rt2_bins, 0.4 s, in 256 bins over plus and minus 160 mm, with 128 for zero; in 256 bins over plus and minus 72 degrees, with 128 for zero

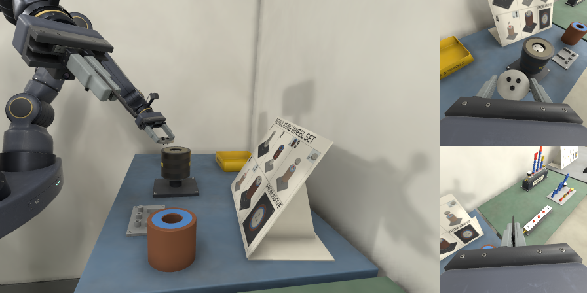R 439 -432 349, 62 -51 -59, -63 -77 0, 4. L 505 222 152, 55 -56 -62, -71 -70 0, 70. Base. Camera 520 -819 363, 19 96 -23, 98 -19 4

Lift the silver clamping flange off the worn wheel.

0 128 128 128 128 128 128 254 127 132 61 128 128 134 115 128 128 128
